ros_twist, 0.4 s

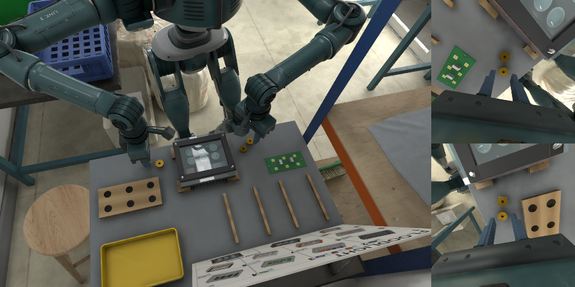R 365 -329 50, 2 0 -100, 96 -26 2, 33. L 430 -17 48, 1 3 -100, -96 -28 -2, 33. Base. Camera 759 -321 738, -44 24 -86, 44 90 3

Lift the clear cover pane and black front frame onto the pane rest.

right_twist: {linear: {x: 0.046, y: 0.062, z: 0.110}, angular: {x: 0.03, y: -0.19, z: 1.91}}
right_gripper: {position: 0.028}
left_twist: {linear: {x: 0.019, y: -0.043, z: 0.109}, angular: {x: 0.22, y: -0.21, z: -1.92}}
left_gripper: {position: 0.028}
cmd_vel: {linear: {x: 0.000, y: 0.000}, angular: {z: 0.000}}
